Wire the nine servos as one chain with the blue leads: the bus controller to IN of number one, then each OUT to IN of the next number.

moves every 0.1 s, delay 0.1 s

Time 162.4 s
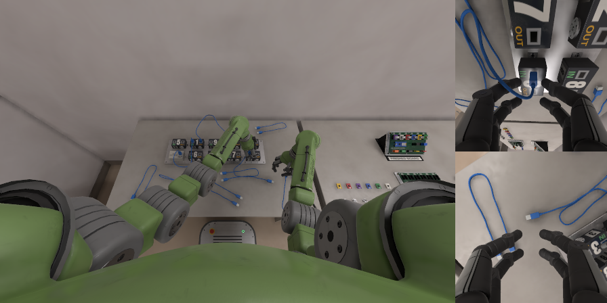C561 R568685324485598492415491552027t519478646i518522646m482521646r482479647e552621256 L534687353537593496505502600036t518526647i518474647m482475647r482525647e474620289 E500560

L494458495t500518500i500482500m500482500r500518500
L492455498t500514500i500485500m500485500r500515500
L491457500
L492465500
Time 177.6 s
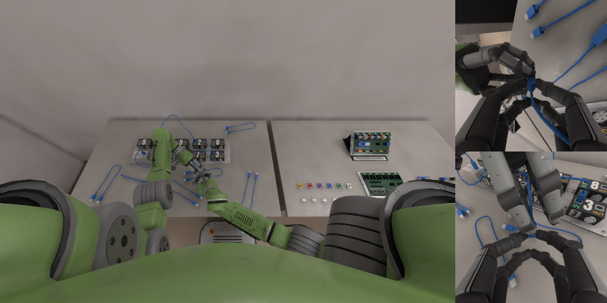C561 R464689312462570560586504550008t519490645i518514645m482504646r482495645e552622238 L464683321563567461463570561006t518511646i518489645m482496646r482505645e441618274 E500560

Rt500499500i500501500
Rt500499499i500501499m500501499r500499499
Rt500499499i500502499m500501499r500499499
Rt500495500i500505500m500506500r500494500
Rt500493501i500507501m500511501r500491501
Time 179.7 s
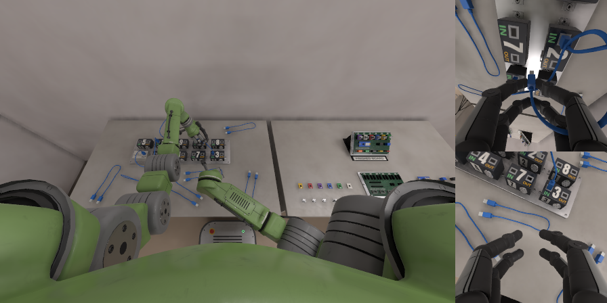C561 R478678313492590543591489541026t518479646i518521646m482521647r482479646e546613242 L465679371541591493496510599006t518511646i518489645m482496646r482505645e444616297 E500560

L500514514507503503500
L499513503
L499505501
L499502499502500501500
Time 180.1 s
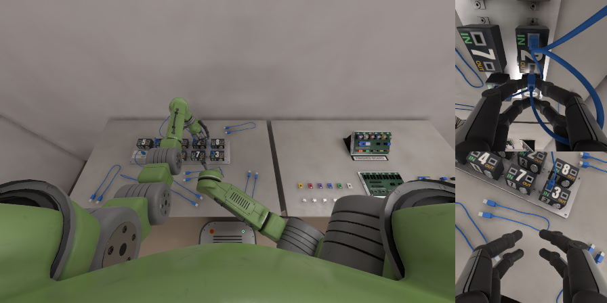C561 R478677313492590543591489541026t518479646i518521646m482521647r482479646e546615241 L465684377537593498501501600006t518511645i518489645m482496646r482505645e445613302 E500560

hold
L501500499
hold
hold
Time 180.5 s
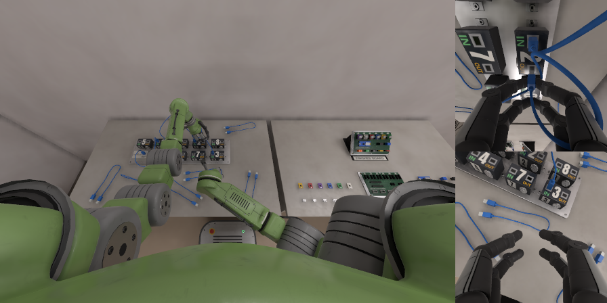C561 R478677313492590543591489541026t518479646i518521646m482521647r482479646e546615242 L465684377536593500501500600006t518511645i518489645m482496646r482505645e445614301 E500560

hold
hold
L498502499499500499500
L497505499499500498500
L499505500
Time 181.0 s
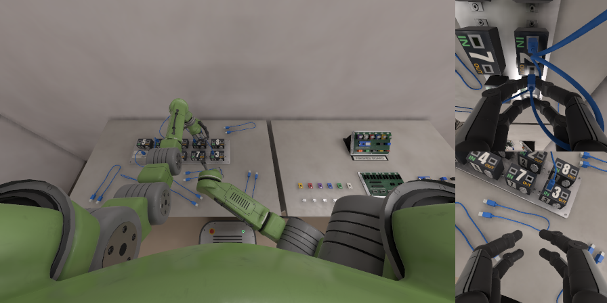C561 R478677313492590543591489541026t518479646i518521646m482521647r482479646e546615242 L464685377537593499502500600006t518511645i518489645m482496646r482505645e445613302 E500560

L501504500
L502503499
L502504498
L501505499
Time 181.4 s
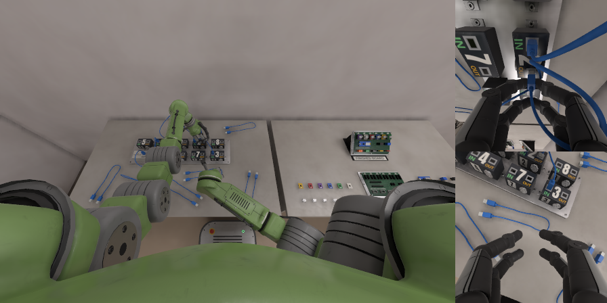C561 R478678313492590543591489541026t518479646i518521646m482521647r482479646e546615241 L464687377538593499501501600006t518511645i518489645m482496646r482505645e445613303 E500560

L500506499
L500509498
L501510499
L501510498
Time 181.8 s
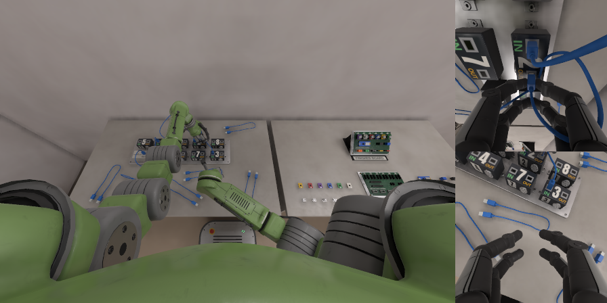C561 R478678313492590543591489541026t518479646i518521646m482521647r482479646e546615242 L464689378538593499501500600006t518511645i518489645m482496646r482505645e445613304 E500560

L502512497
L502513497
L501510498
L501510497499501499500
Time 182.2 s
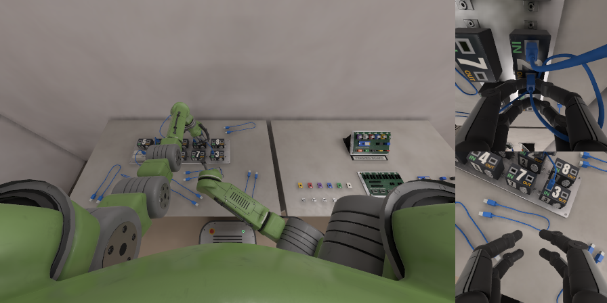C561 R478678313492590543591489541026t518479646i518521646m482521647r482479646e545615243 L464691379537593499501500600006t518510645i518488645m482496646r482505645e445612306 E500560

hold
L501506497499500499500
L500503497
R500500501 L500501498
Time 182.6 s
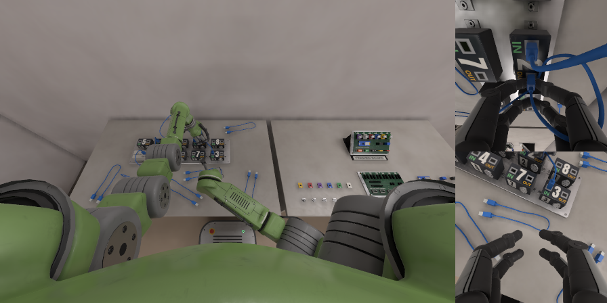C561 R478678313492590543591489541026t518479646i518521646m482521647r482479646e545615243 L464691379537593499502501600006t518510645i518489645m482496646r482505645e445612306 E500560

L500499498
L500498498
hold
hold
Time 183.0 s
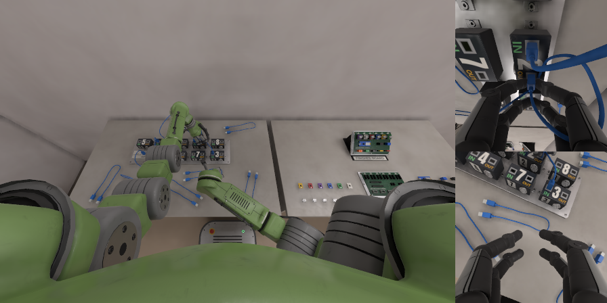C561 R478677313492590543591489541026t518479646i518521646m482521647r482479646e546615241 L464690377538592498502501600006t518511645i518489645m482496646r482505645e445612304 E500560

hold
hold
L500498498
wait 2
Li500541472m500539469r500462471
Lt500480489i500531482m500528480r500473481
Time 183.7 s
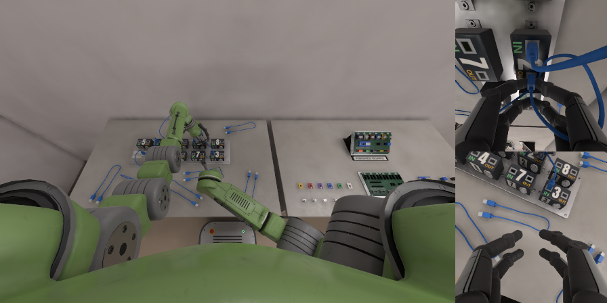C561 R478678313492590543591489541026t518479646i518521646m482521647r482479646e546615241 L464690377538592498502501600006t518511645i518489645m482496646r482505645e445613303 E500560

Lt500496497i500509495m500504495r500496495
Lt500508501i500492501m500485500r500514501
Lt500510501i500489501m500483501r500515501
Lt500510502i500488502r500514503
Lt500505501i500494501
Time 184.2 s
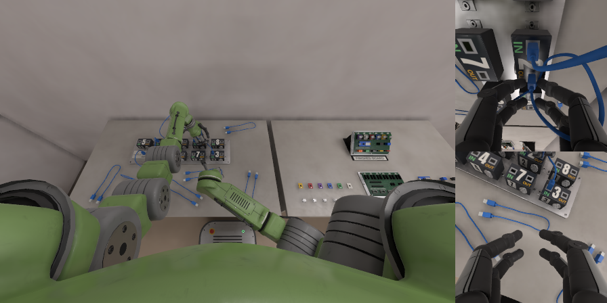C561 R478677313492590543591489541026t518479646i518521646m482521647r482479646e546615242 L464690377538592498502501600022t518519646i518482646m482484646r482516646e445613303 E500560

L501500498t500501500i500499500m500497501r500503501
L500499498t500502500i500498500m500496501r500504500
L497493501t500507500i500492500m500491501r500509500
L494486503t500513500i500487500m500484500r500514500
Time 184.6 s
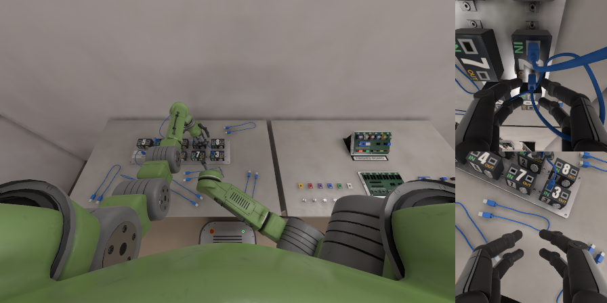C561 R478678313492590543591489541026t518479646i518521646m482521647r482479646e546615241 L464690377538592498502501600029t518522647i518478647m482479647r482521647e445613303 E500560

L491479504t500516500i500483500m500482500r500517500
L490475504t500518500i500482500m500481500r500518500
L491471503t500515500i500485500m500486500r500515500
L492469501t500512500
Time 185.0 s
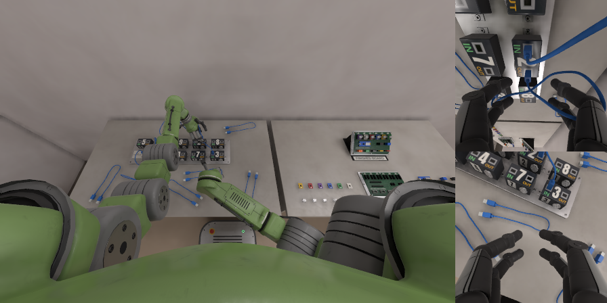C561 R478678313492590543591489541026t518479646i518521646m482521647r482479646e546615241 L460681379538592499502501600068t518542647i518458647m482458647r482541647e443611304 E500560

L494470500t500505500
L495470499t500500499
Re499499500 L495470499t500498500e497494503
L495470499
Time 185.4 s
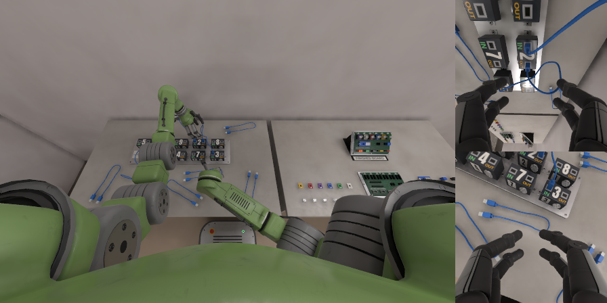C561 R478677313492590543591489541026t518479646i518521646m482521647r482479646e546615241 L457668380538592499501501600081t518549647i518452647m482453647r482548647e442608304 E500560

L495470499
L494470499
L494471499
L495471499
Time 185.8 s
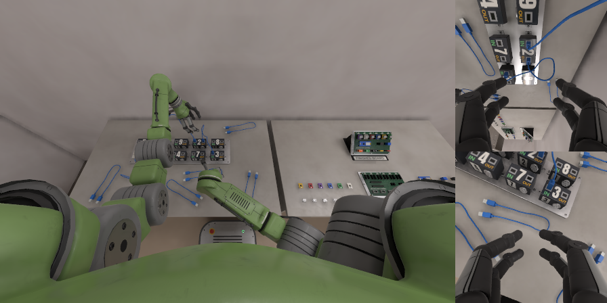C561 R478677313492590543591489541026t518479646i518521646m482521647r482479646e546614241 L454655380538592499501501600080t518548647i518452647m482453647r482548647e441604304 E500560

L497476499
L498483499
L499491499
hold
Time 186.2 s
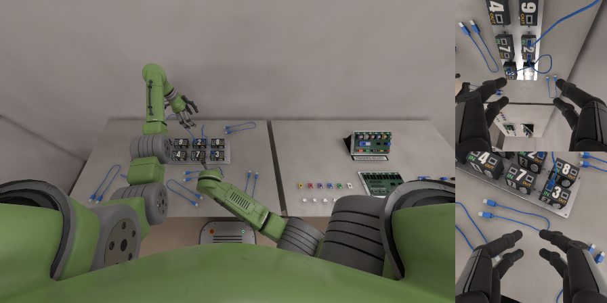C561 R478677313492590543591489541026t518479646i518521646m482521647r482479646e546614242 L453646380538592499502501600080t518548647i518452647m482453647r482548647e440599305 E500560

hold
hold
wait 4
R505500500500496498500 L504501496500495501500
R510501502499491496500 L507503492500490501500
